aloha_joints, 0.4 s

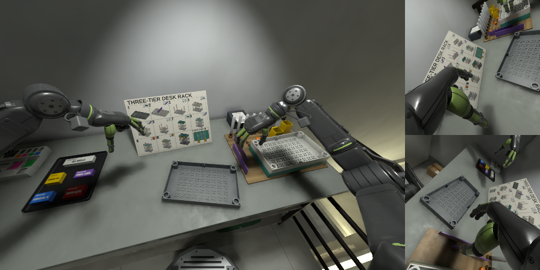R joints 64 42 -46 83 100 -94 -59, 494 -202 184, 0 0 -100, -10 100 0, 70, tips 15 4 124, 24 88 126, 6 91 125, -10 40 66, -21 39 59. L joints 74 72 -58 113 92 -70 0, 452 271 246, 0 0 -100, -77 64 0, 96, tips 15 12 123, 23 -106 124, 6 -106 125, -10 -40 66, -21 -39 60. Torso joints 379. Base. Head 0 43. Camera 107 -1 593, 73 0 -68, 0 -100 0
[1.286, 1.258, -1.012, 1.978, 1.605, -1.222, 0.003, 1.00, 0.015, 0.012, 0.123, 0.023, -0.106, 0.124, 0.006, -0.106, 0.125, -0.010, -0.040, 0.066, -0.021, -0.039, 0.060, 1.113, 0.734, -0.805, 1.447, 1.743, -1.642, -1.031, 0.73, 0.015, 0.004, 0.124, 0.024, 0.088, 0.126, 0.006, 0.091, 0.125, -0.010, 0.040, 0.066, -0.021, 0.039, 0.059, 0.379, 0.000, 0.000, 0.000, 0.000, 0.749]

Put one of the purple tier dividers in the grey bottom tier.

[1.286, 1.258, -1.012, 1.978, 1.606, -1.222, 0.004, 1.00, 0.015, 0.012, 0.123, 0.023, -0.106, 0.124, 0.005, -0.106, 0.125, -0.010, -0.040, 0.066, -0.021, -0.039, 0.060, 0.983, 0.695, -0.840, 1.368, 1.684, -1.577, -1.252, 0.36, 0.015, 0.022, 0.124, 0.024, 0.068, 0.126, 0.006, 0.071, 0.125, -0.010, 0.040, 0.066, -0.021, 0.039, 0.060, 0.379, 0.000, 0.000, 0.000, 0.002, 0.749]
